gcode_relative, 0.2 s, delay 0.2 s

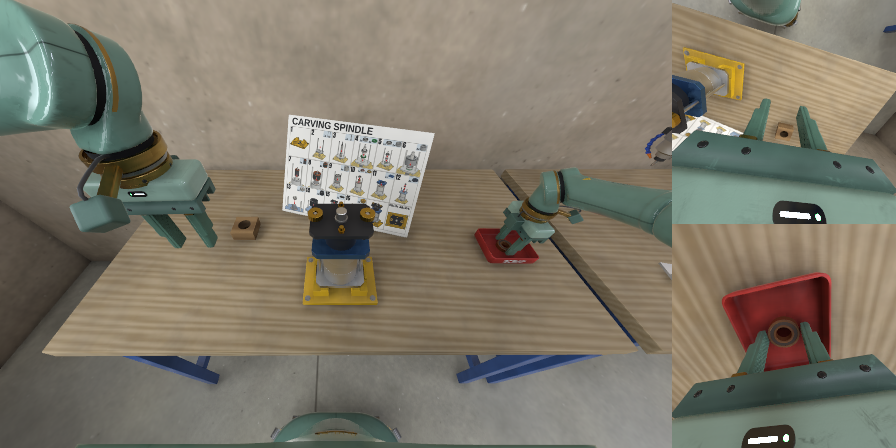R 558 -496 21, 0 1 -100, -100 -1 0, 45. L 372 214 282, 0 0 -100, -3 100 0, 38. Base. Head 0 48. Camera 163 0 546, 67 0 -74, 0 -100 0

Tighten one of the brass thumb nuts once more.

T1 G91 G1 X-0.6 Y0.0 Z4.5 A0.0 B0.0 C0.0 S51.2
